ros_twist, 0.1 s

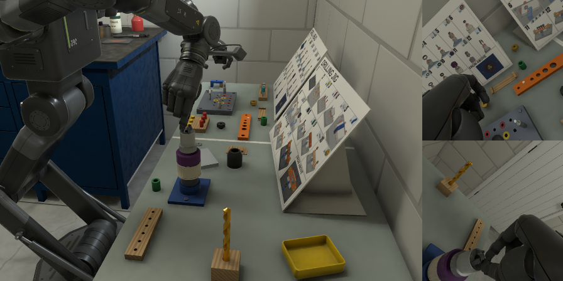R 425 -251 995, -20 -9 -98, -3 -100 10, 0, tips 16 37 125, 17 56 126, 7 45 64, -10 42 57, -22 41 52. L 432 274 971, 0 -1 -100, -100 0 0, 33, tips 15 -14 108, 16 -80 109, 6 -44 74, -10 -41 66, -22 -40 60. Base. Camera 595 -978 1334, -13 88 -46, 99 14 -1

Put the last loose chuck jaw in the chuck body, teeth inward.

right_twist: {linear: {x: 0.000, y: 0.000, z: 0.000}, angular: {x: 0.00, y: 0.00, z: 0.00}}
right_gripper: {position: 0.000}
right_thumb: {thumb_x: -0.002, thumb_y: -0.020, thumb_z: -0.001}
right_index: {index_x: -0.002, index_y: 0.018, index_z: 0.000}
right_middle: {middle_x: 0.000, middle_y: 0.000, middle_z: 0.000}
right_ring: {ring_x: 0.000, ring_y: 0.000, ring_z: 0.000}
right_little: {little_x: 0.000, little_y: 0.000, little_z: 0.000}
left_twist: {linear: {x: 0.000, y: 0.000, z: 0.000}, angular: {x: 0.00, y: 0.00, z: 0.00}}
left_gripper: {position: 0.033}
left_thumb: {thumb_x: 0.000, thumb_y: 0.000, thumb_z: 0.000}
left_index: {index_x: 0.000, index_y: 0.000, index_z: 0.000}
left_middle: {middle_x: 0.000, middle_y: 0.000, middle_z: 0.000}
left_ring: {ring_x: 0.000, ring_y: 0.000, ring_z: 0.000}
left_little: {little_x: 0.000, little_y: 0.000, little_z: 0.000}
cmd_vel: {linear: {x: 0.000, y: 0.000}, angular: {z: 0.00}}
